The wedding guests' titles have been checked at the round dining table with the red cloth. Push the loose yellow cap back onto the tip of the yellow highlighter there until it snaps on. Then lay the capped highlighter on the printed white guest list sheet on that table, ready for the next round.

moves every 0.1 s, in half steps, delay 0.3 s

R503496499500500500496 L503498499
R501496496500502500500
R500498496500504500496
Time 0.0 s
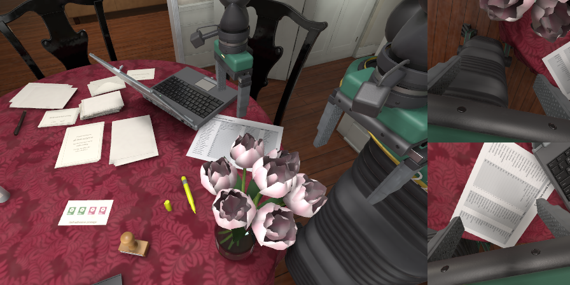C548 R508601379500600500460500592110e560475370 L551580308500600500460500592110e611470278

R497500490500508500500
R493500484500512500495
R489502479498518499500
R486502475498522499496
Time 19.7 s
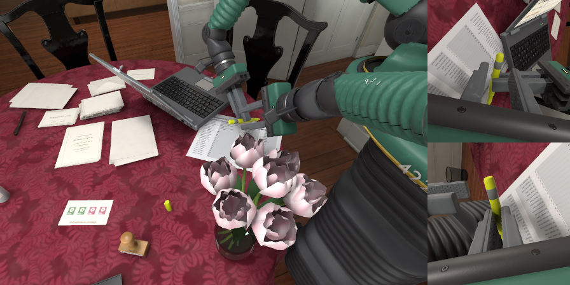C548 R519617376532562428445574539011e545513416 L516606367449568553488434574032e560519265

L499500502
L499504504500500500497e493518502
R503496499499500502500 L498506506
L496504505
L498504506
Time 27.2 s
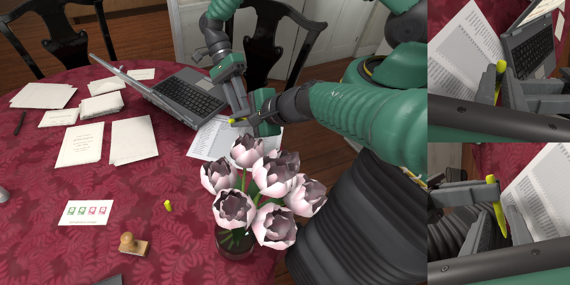C548 R516612382531562428444573539027e547511416 L510615374449568553488434574012e557529271

R464464499520510497500
R465468486523510501500
R465474475525510503500
R466482467523508507500
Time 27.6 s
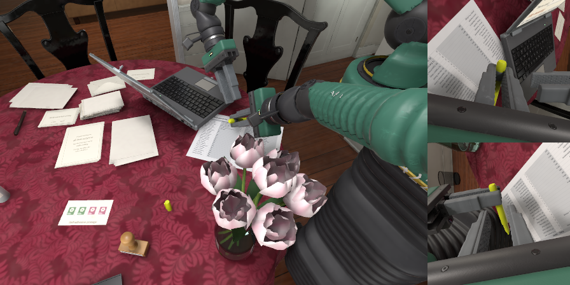C548 R510604385530569434449570550027e546506412 L510614374449568553488434574012e557529271

R466488461522506509500
R466492455523504511500
R468498449523504513500
R470504445522502515500
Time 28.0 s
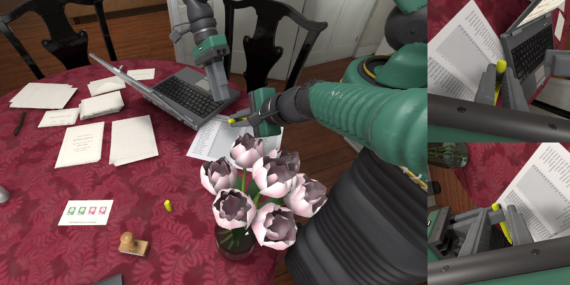C548 R502600379523580445450558564027e546497403 L510614374449568553488434574012e557529271

R472508446520502514500
R472512444520500514503
R472514444518500515500
R472514444516500515500
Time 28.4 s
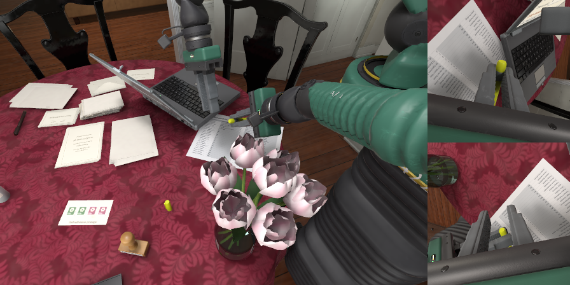C548 R494601368514590459447542574027e546490393 L510614374449568553488434574012e557529271

R472516444514498514500
R472518446512498513500
R472522450510498513500
R473522453509498510500
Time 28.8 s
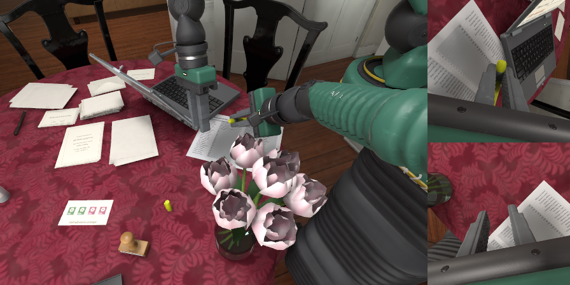C548 R488605356505596471444527578030e544487383 L510614374449568553488434574012e557529271

R475522454507498509500
R477524454506498511503
R476526456505498510500
R477528459505496509500
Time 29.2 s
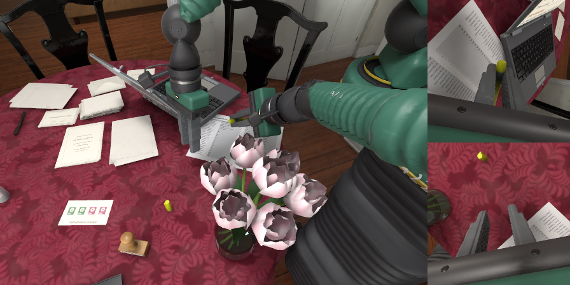C548 R481610345498597478441516579030e540489374 L510614374449568553488434574011e557529271

R477528459503496508500
R479528462503498508500
R478526463503498508500
R479524466503498508503
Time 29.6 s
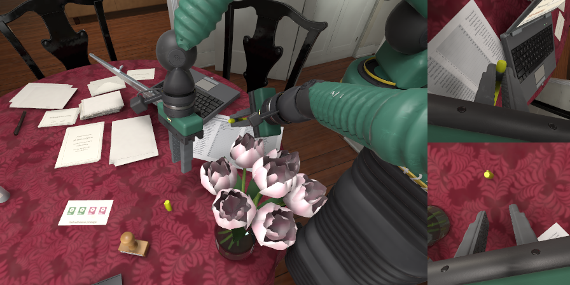C548 R476617336492598481438510578033e535493367 L510614374449568553488434574011e557529271

R481524471503498508500
R484522474503498508500
R485518477502498505500
R488514480502498505500
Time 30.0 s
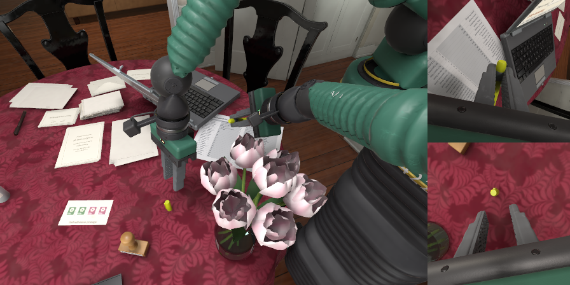C548 R471623328488598483436505577036e531499360 L510614374449568553488434574011e557529271

R491512484502498505500
R494508489
R497504492501500503500
hold
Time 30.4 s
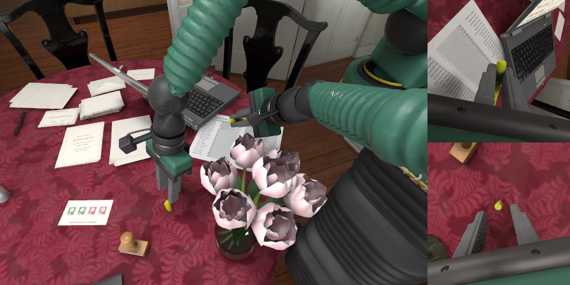C548 R468628324485598485435501576036e528503355 L510614374449568553488434574011e557529271

R501498498
hold
hold
hold
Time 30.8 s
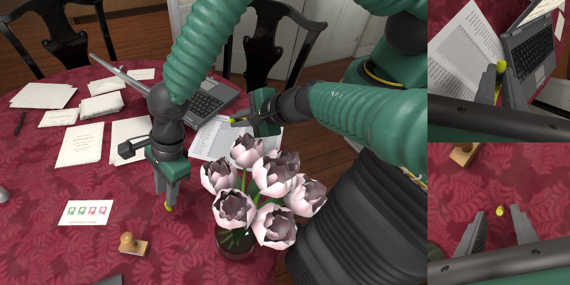C548 R466629322483598486435500576036e528505353 L510614374449568553488434574011e557529271

R503500499
R503504499
R503508499
R501512498502500501497
R498516499
R500516500500500500500
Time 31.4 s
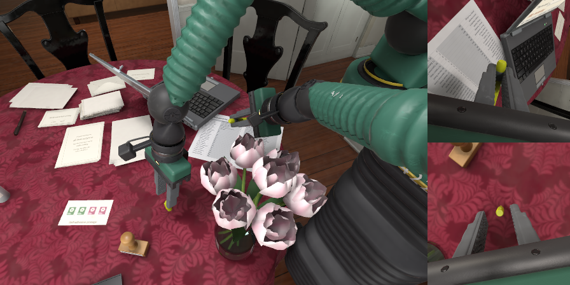C548 R466631322483598486435500576036e527506352 L510614374449568553488434574011e557529271

R503516499
R501516498
R501518498
R498518499499500502497
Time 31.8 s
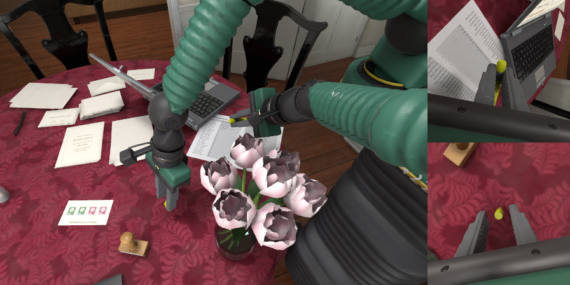C548 R466635322483598486435500576033e526509352 L510614374449568553488434574011e557529271

R500516500
R501514498
R501508496
R503504497
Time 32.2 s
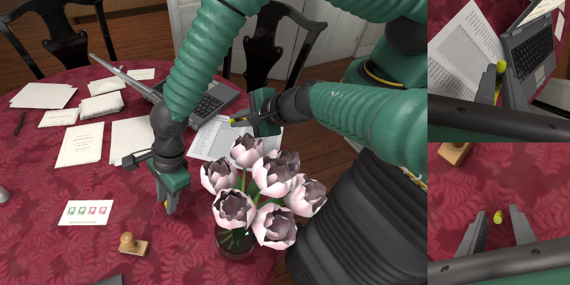C548 R465639322483597486435500576030e524512351 L510614374449568553488434574011e557529271

R503500499
hold
hold
R503496499500500500494
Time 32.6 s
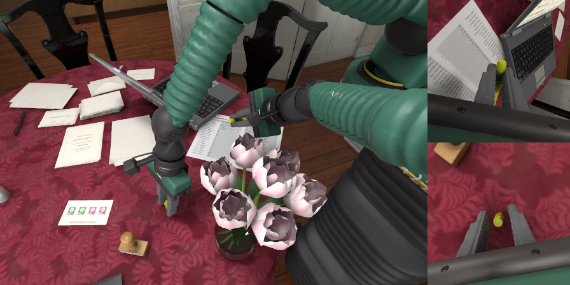C548 R465642322483597486435500576030e523514351 L510614374449568553488434574011e557529271

hold
hold
hold
R502496501500500500495
hold
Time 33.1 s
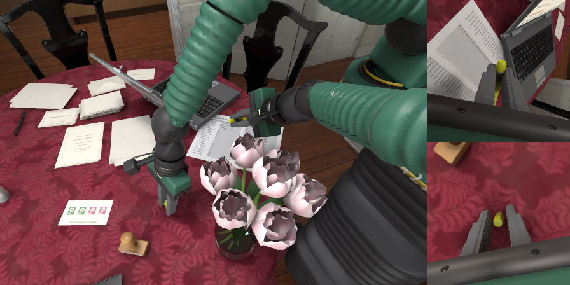C548 R465642322483597486435500576024e523514351 L510614374449568553488434574011e557529271

hold
R503496499500500500495
hold
R503496499502500501496
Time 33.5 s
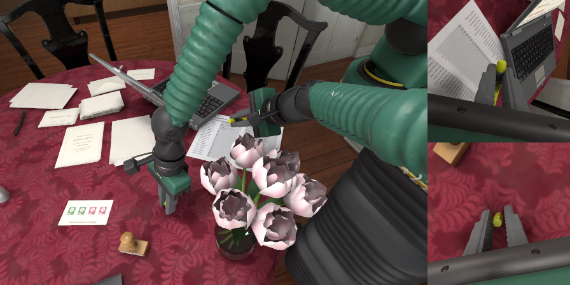C548 R465642322483597485435500576019e523514351 L510614374449568553488434574011e557529271

hold
hold
hold
R503498499500500500495
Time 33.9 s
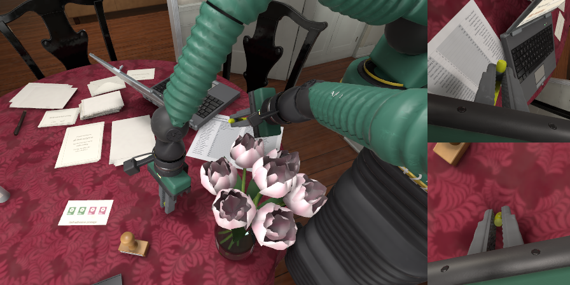C548 R465642322483598486435500576012e523514351 L510614374449568553488434574011e557529271

hold
hold
R503496499499500502504
R503496499499500502490
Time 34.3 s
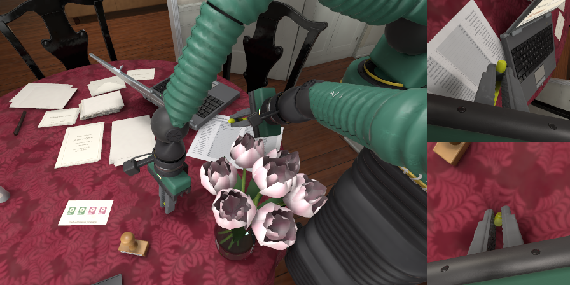C548 R465642322483598486435499576012e523514350 L511614374449568553488434574011e557529271

R500496500500500500500
hold
hold
hold
hold
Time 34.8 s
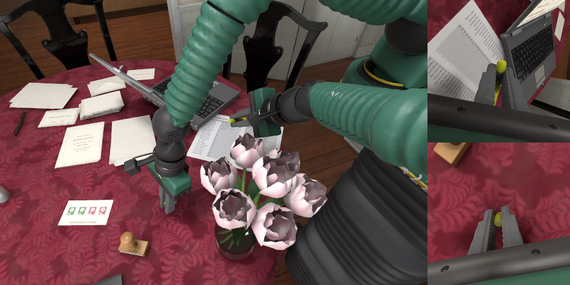C548 R465642322483597486435499576011e523514351 L510614374449568553488434574011e557529271

hold
R504492500
R504484501
R503474503
R504464506
R508452507
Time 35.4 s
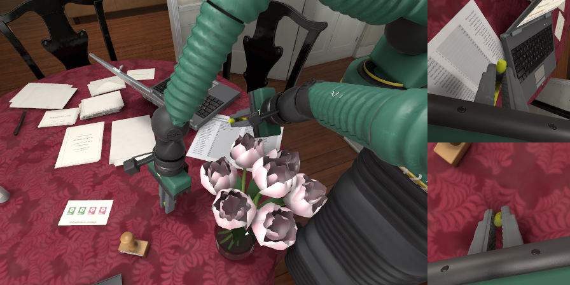C548 R465641322483597486435499576011e523514351 L510614374449568553488434574011e557529271

R512444509
R514440514
R516440519496502499500
R521438528494504498500
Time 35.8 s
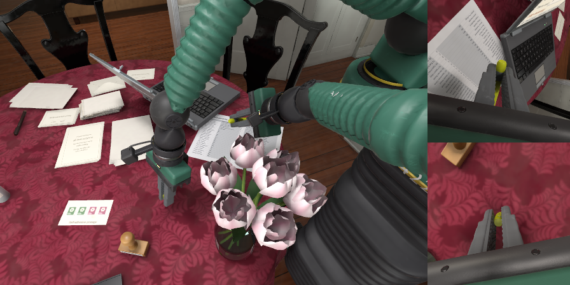C548 R466633324482597486435499576011e526508352 L510614374449568553488434574011e557529271

R524436537493504497500
R529438541489506496500
R536442546486506492500
R539446549484508492500
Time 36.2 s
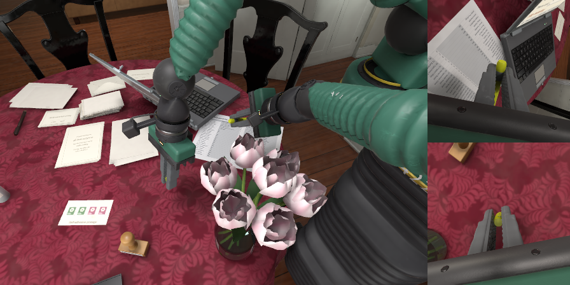C548 R470620329483597484436502577011e532498358 L510614374449568553488434574011e557529271

R542448553481508493500
R542454557481510493500
R541460559480512490500
R538466562478512489500
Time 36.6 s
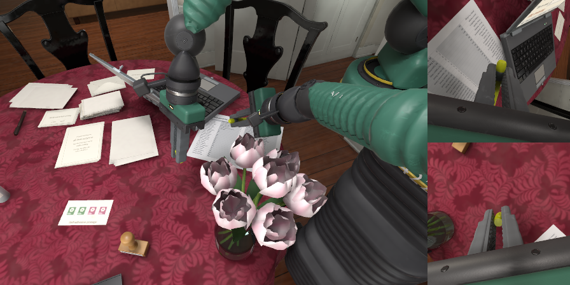C548 R477609339485596475441512580011e539489371 L510614374449568553488434574011e557529271

R539468565478512489500
R537470566477512487500
R537474566477512487500
R535478565477512487500
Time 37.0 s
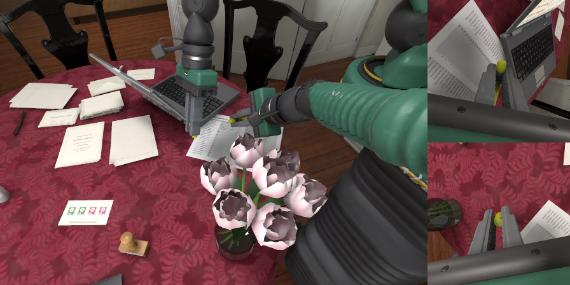C548 R485601353489592462449527582011e549485385 L510614374449568553488434574011e557529271

R535480565479512488500
R535482565480512486500
R535484565478512485500
R534486567478512485500
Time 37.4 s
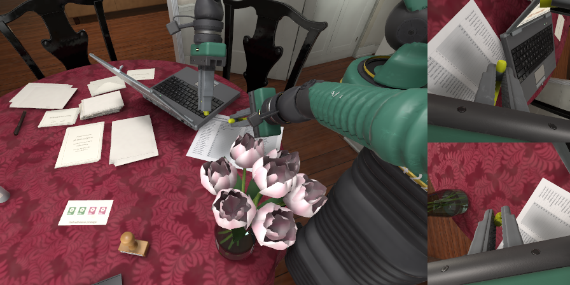C548 R492596367493586449460545580011e555485397 L510614374449568553488434574011e557529271

R531488568480512486500
R527488562480512486500
R525490557481512488500
R523490552483510489500
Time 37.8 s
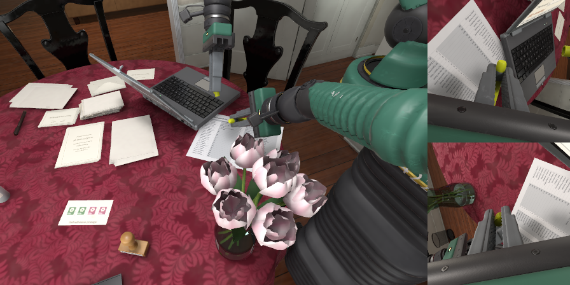C548 R499593382496577436473561575011e559489406 L510614374449568553488434574011e557529271

R520490549485508490500
R516492541488508491500
R513494533490506494500
R512496520493504495500
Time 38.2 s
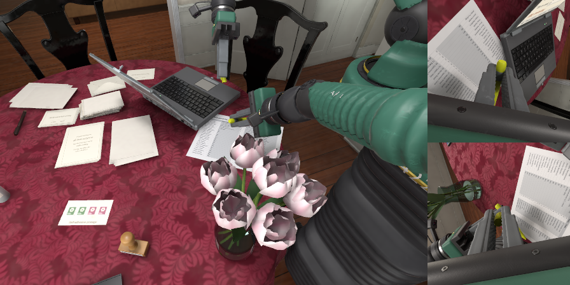C548 R503591395497568427485572568011e560496415 L510614374449568553488434574011e557529271

R508496512
R505496504498502499500
hold
hold
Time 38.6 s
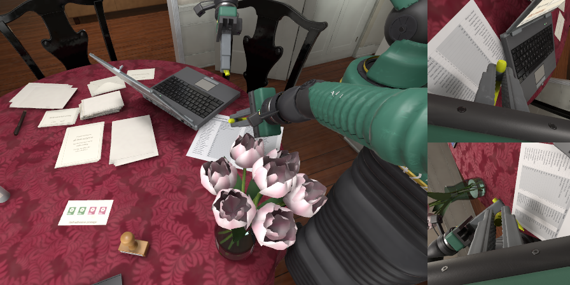C548 R505591401497563423491577563011e561500419 L510614374449568553488434574011e557529271

L504496500501498498500
R505494498 L505494498501496496500
R510492497499502502500 L505490498503494493500
R512492496497506501500 L507488498504492489500
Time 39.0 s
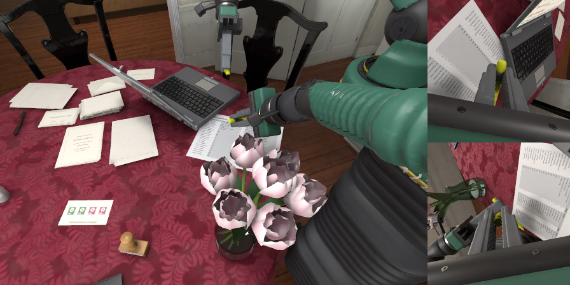C548 R505591402497563422492577563011e561501420 L511614374449568553488434574011e557529271

R515492495496506500500 L510486497506488485500
R519490497496506500500 L510484495505486483500e505478509
R521490495495508502500 L513484494506484479500e506476507
R522488494495508502500 L515482495507482477500
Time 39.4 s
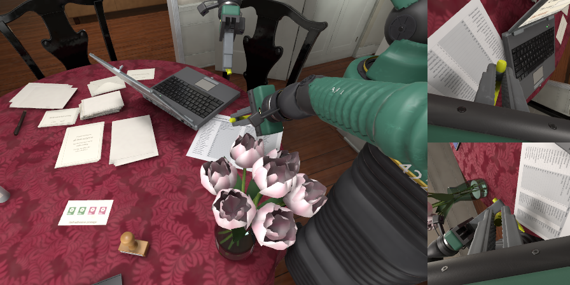C548 R507590401495562422493578562011e563500420 L511613374451570552479433571011e557528271

R522488494495508502500 L515480495507482477500
R522486494494508500500 L515482495507482477500
R521486495494510500500 L515482495508482475500
R521488495495510502500 L515482495508482475500
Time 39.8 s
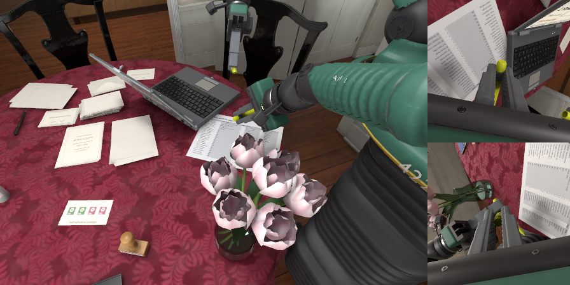C548 R511588400489559420496580559011e567498420 L514610373456575550460434564011e559523271

R523488496495508502500 L515480495507482477500
R523488496493508502500 L514480497507482477500
R521488495493508502500 L514480497507482477500
R520488497495508502500 L516480498509482476500
